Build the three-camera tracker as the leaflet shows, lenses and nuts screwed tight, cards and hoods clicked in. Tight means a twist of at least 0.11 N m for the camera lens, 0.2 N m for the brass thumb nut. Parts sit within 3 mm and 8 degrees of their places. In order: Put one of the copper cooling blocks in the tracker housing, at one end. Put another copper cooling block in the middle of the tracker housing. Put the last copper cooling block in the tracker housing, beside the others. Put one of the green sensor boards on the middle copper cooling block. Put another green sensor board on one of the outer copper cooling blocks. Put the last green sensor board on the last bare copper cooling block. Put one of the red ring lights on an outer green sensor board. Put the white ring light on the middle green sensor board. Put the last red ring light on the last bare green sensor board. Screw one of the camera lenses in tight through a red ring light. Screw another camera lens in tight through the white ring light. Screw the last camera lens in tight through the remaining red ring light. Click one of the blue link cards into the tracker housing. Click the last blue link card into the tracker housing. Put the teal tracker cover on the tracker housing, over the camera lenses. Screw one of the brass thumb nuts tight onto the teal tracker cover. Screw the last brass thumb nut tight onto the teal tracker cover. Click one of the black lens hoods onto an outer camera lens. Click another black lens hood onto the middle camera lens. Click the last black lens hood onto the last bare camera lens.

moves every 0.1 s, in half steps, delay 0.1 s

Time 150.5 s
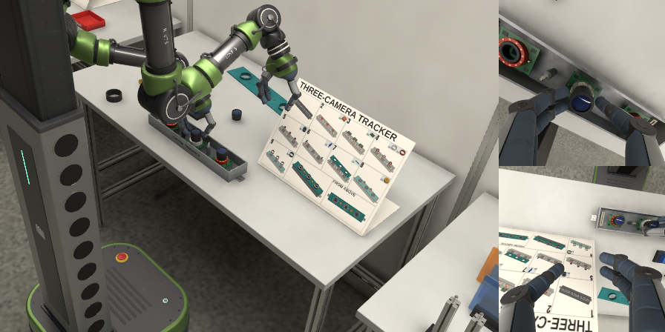C540 R534717580500600500416500554051t500465645i512534646m488534647e461689532 L476769609499600500596501472038t500528646i512473647m488473646e377689607

hold
hold
hold
Lt500494500i500505500m500505500
L499498499500502500500
L499498499500504500500t500494500i500505500
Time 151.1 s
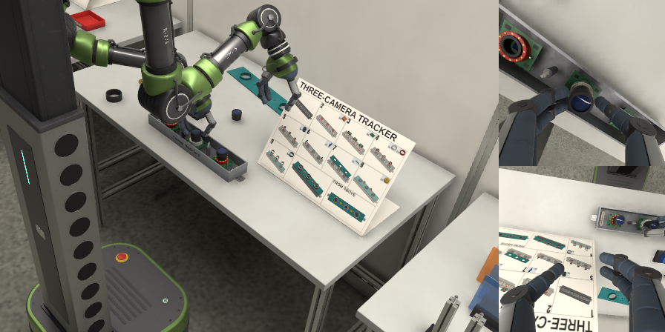C540 R534717580500600500416500554051t500465645i512534646m488534647e461689532 L476769609500600500597500476037t500527646i512474647m488474646e376689607

L500498500500506500500t500499500i500505500m500505500
L500498500501512499500t500498499i500501500m500501500
L499500499500520500500t500494498i500504499m500503499
L497500500500544500500t500490497i500506498m500505498
L496500499500570500500t500489497i500508498m500507498
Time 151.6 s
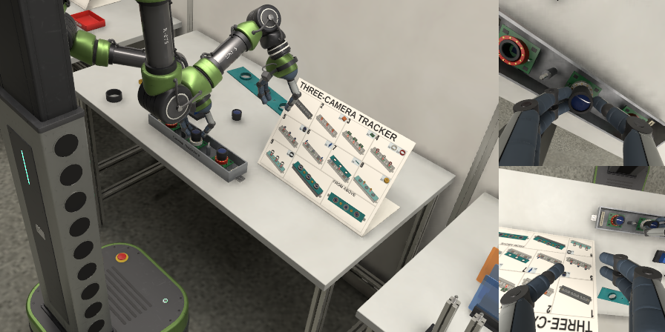C540 R534717580500600500416500554051t500465645i512534646m488534647e461689532 L476769609500600500595500470029t500523646i512477647m488477647e377689607

L496500499500602500500t500490497
L499500499500626500500i500508498m500507498
L499500499497642500500t500490497
L499500499497648500500
L499500499497650500500
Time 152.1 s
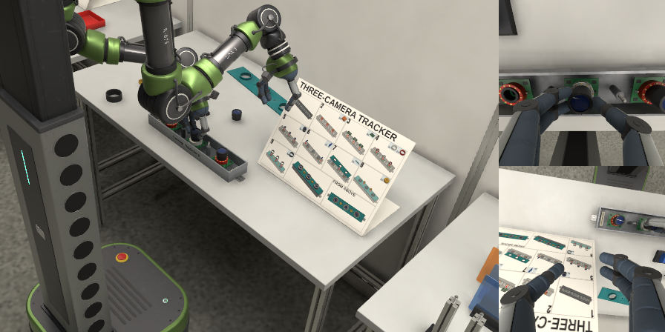C540 R534717579500600500416500554051t500465645i512534646m488534647e461689532 L476769609500600502553502415027t500522645i512478647m488478646e385689608

L497500500499650501500
L497500500497650503500
L497500500499650504500
L497500500500650503500
L497500500501650501500
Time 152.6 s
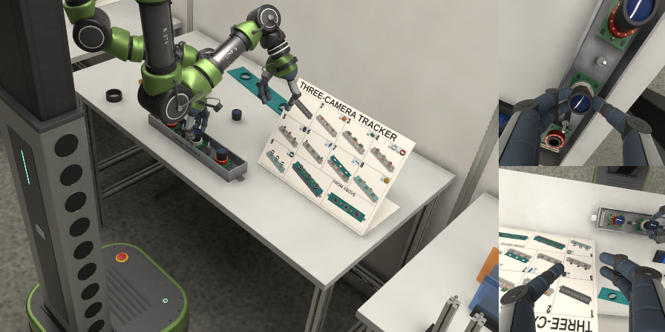C540 R534717580500600500416500554051t500465645i512534646m488534647e461689532 L475769609501600501461501408027t500522645i512478647m488478646e402686611

L496500501504650496500
L496500501507650493500
L499500501506650497500
L500500500504650507500
L501500501507650510500
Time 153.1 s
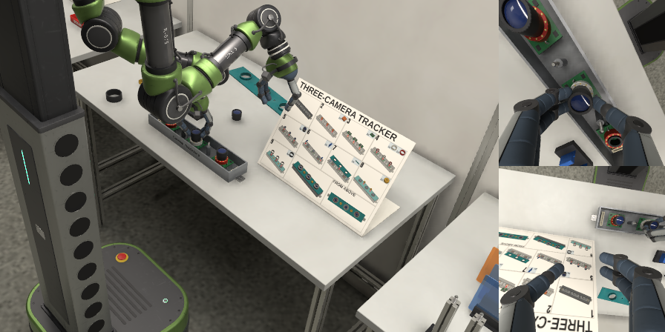C540 R534717580500600500416500554051t500465645i512534646m488534647e461689532 L475769609505600499400505500027t500522645i512478647m488478646e408685608

L501500501507650507500
L501500501506650503500
L500500500503652500500
L500500500503652500500
L500500500501652499500
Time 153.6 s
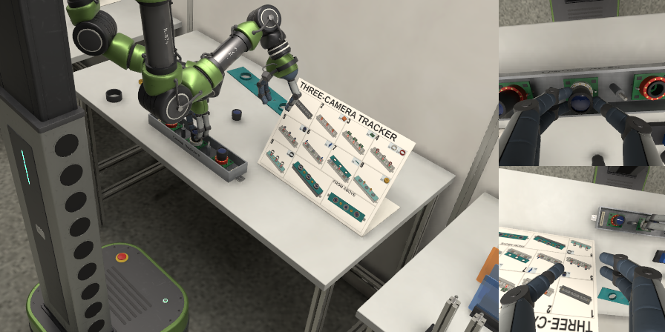C540 R534717580500600500416500554051t500465645i512534646m488534647e461689532 L475769610500600499442501581027t500522645i512478647m488478646e403686604

L500500500503652497500
L500500500503650497500
L499500499501650496500
L499500499501648496500
L499500499501632496500
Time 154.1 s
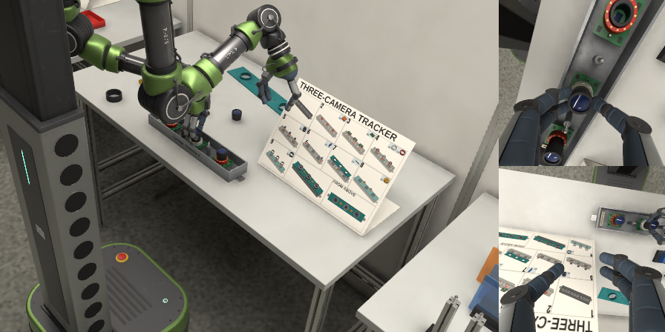C540 R534717580500600500416500554051t500465645i512534646m488534647e461689532 L476769610498600499544502590027t500522645i512478647m488478646e385689606

L500500500500608494500
L500500500500570494500
hold
L499500499500514497500
hold
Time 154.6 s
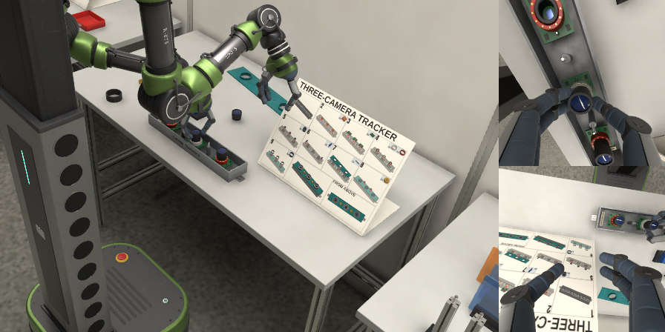C540 R534717580500600500416500554051t500465645i512534646m488534647e461689532 L476769610499600500595501531027t500522645i512478647m488478646e377689607

hold
hold
Lt500495499i500504499m500503499
L499498499500498500500t500501500i500501500m500501500
L499498499500494500500t500502500i500499500m500499500
L500498500500486500500t500502500i500497500m500497500
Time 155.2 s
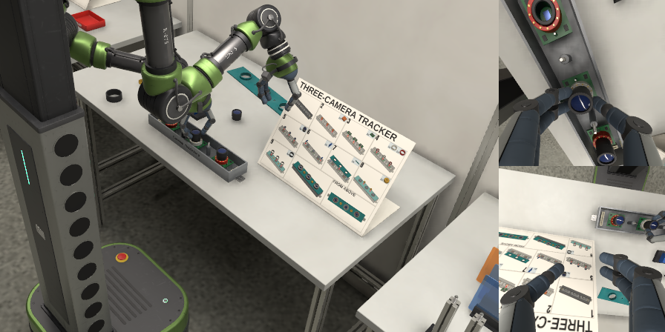C540 R534717580500600500416500554051t500465645i512534646m488534647e461689532 L476769609499600500595501530029t500523646i512478647m488478646e376689607

L499500501500462500500t500503500i500496500m500496500
L497500500500432500500t500503500i500496500m500496500
L497498500501398499500m500498500
L500496500501372499500t500502500
L501496501503358497500
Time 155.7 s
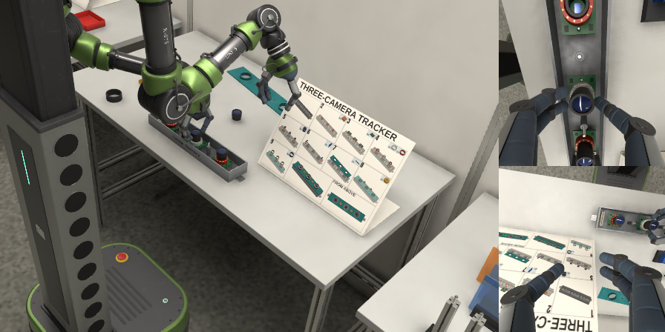C540 R534717580500600500416500554051t500465645i512534646m488534647e461689532 L475769609499600499575501566037t500527646i512473647m488473646e379689607

L501496501503352500500
L500498500503350500500t500501500m500499500
L497498500501348501500
L497498500501348501500
L497496500501348501500
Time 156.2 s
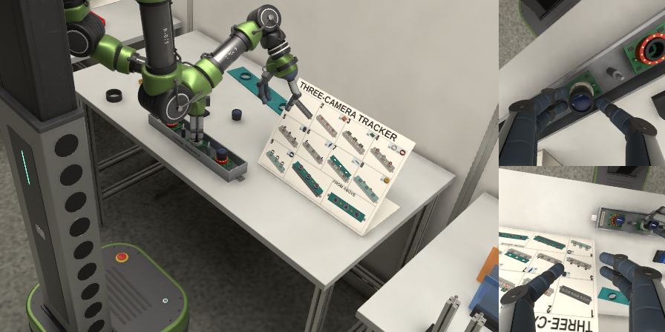C540 R534717580500600500416500554051t500465645i512534646m488534647e461689532 L476769610501600499490501599039t500528646i512473647m488473646e395688605

L496496499500350503500
L496496499499350501500
L493498499496350496500
L493498499494350492500
L496498499494348497500
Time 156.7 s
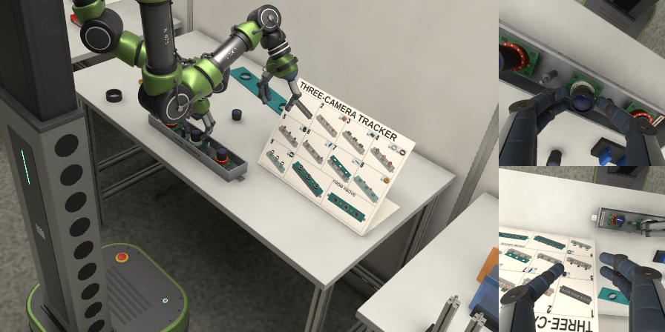C540 R535717580500600500416500554051t500465645i512534646m488534647e461689532 L476769609504600501404503528039t500529646i512473647m488472646e409684606

L497498500496348507500
L499496499493350510500
L499498499496350507500
L499498499497350503500
L499498499497348500500
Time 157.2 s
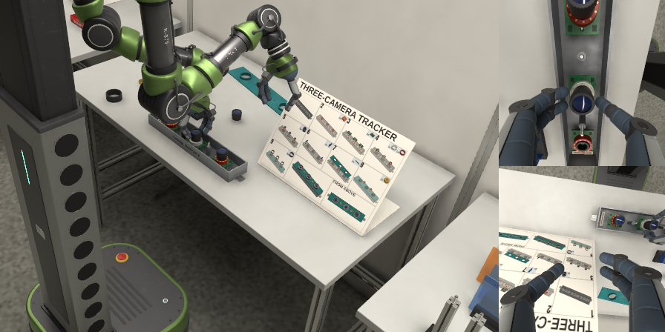C540 R534717580500600500416500554051t500465645i512534646m488534647e461689532 L476769609501600502430501429039t500529646i512473647m488472646e408685610

L496498499497348500500
L496498499497348497500
L497498500499350499500
L499498499500352497500
L500498500500368497500
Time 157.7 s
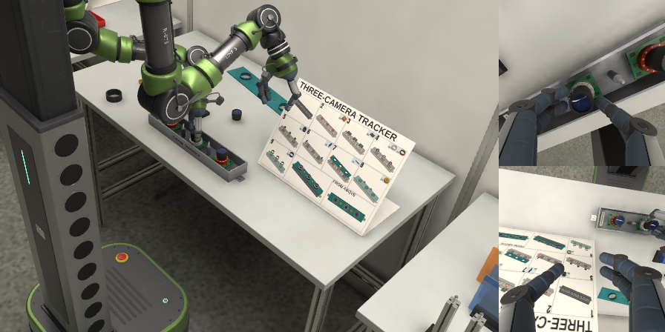C540 R534717580500600500416500554051t500465645i512534646m488534647e461689532 L476769609499600501519501402039t500529646i512473647m488472646e392688609

L501498499500392494500
L500498500500430494500
hold
hold
L499498499501496499500
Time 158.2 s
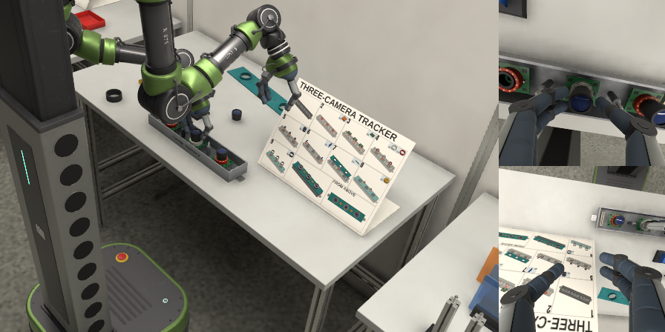C540 R534717580500600500416500554051t500465645i512534646m488534647e461689532 L476769609500600500578500437039t500529646i512473647m488472646e381689607

hold
hold
hold
Lt500495500i500506500m500505500
L497500500500502500500
L497500500500504500500t500495500i500506500
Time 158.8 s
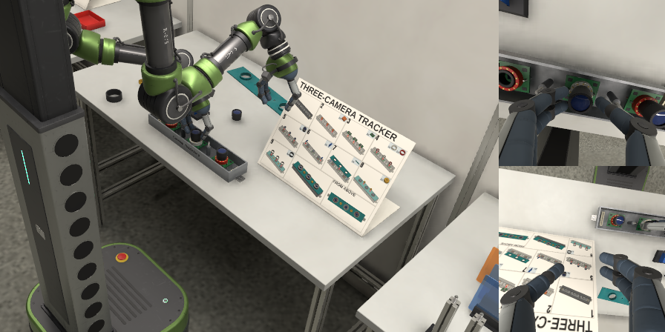C540 R534717580500600500416500554051t500465645i512534646m488534647e461689532 L476769609500600500579500438038t500528646i512473647m488473646e380689607

L499500499500506500500t500495500i500506500m500504500
L499500499500510500500t500499500i500501500m500504501
L499500499500520500500t500498499i500503499m500501500
L499500499500544500500t500494498i500506498m500503499
L499500499500570500500t500490497i500509497m500505498
